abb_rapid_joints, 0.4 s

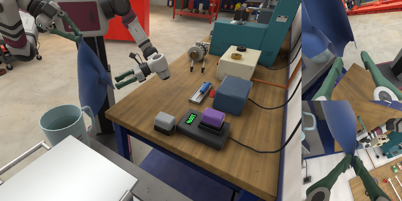R joints 61 10 95 -114 109 -162, 448 28 1263, 12 75 -66, -68 54 49, 1. L joints 14 30 80 -83 93 -86, 402 154 1034, 0 -92 -40, -100 0 0, 50. Torso joints 865. Camera 1132 157 1453, -79 16 -59, 20 98 0
T_ROB_R: MoveAbsJ [60.7,10.5,94.5,-113.6,109.2,-162.5], vmax, fine, tool0;
T_ROB_R: g_MoveTo 1.3;
T_ROB_L: MoveAbsJ [14.1,30.1,80.1,-83.4,92.7,-85.9], vmax, fine, tool0;
T_ROB_L: g_MoveTo 49.6;
Set_torso [864.7];

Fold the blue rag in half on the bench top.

T_ROB_R: MoveAbsJ [60.7,10.4,94.5,-113.7,109.2,-162.5], vmax, fine, tool0;
T_ROB_R: g_MoveTo 0.0;
T_ROB_L: MoveAbsJ [14.3,25.9,81.4,-87.0,91.9,-84.3], vmax, fine, tool0;
